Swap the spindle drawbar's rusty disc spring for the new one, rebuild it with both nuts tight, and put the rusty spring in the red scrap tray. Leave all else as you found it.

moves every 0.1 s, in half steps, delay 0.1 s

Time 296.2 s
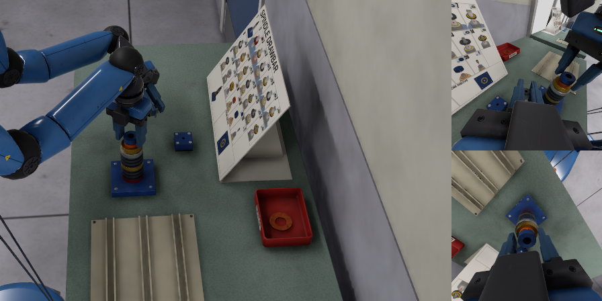C546 R459790540501600500409501541047e411740477 L474788565553534423418500443014e384753558

R500500503500440500500
R500500500500412500500
R499500498500398500500
R499498498500396500500
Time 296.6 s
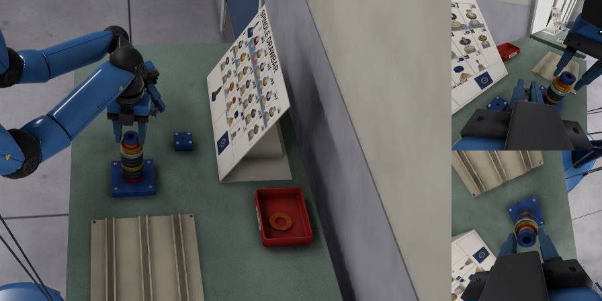C546 R459791541501600500400501497047e411740477 L474789565553534423418500443014e384753558

R499498498500396500500
R500500500500398500500
R501500502500398500500
R501500502500396500500
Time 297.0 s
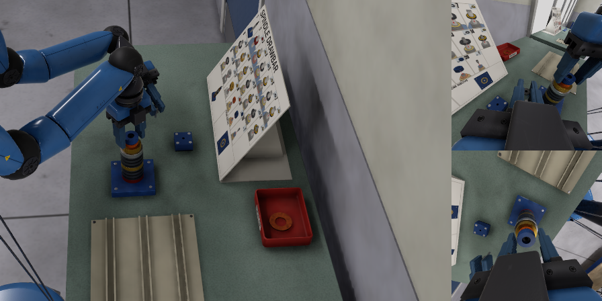C546 R459791541501600500425501434047e411740477 L474789565553534423418500443014e384753558

R500500500500396500500
R499500498500396500500
R499498498500396500500
R500498500500398500500
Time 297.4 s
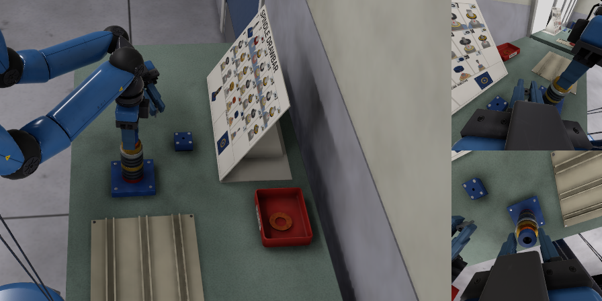C546 R459791541500600501494501400047e411740477 L474789565553534423418500443014e384753558

R500500500500398500500
R499500498499396498500
R499500498499396498500
R499500498500396500500
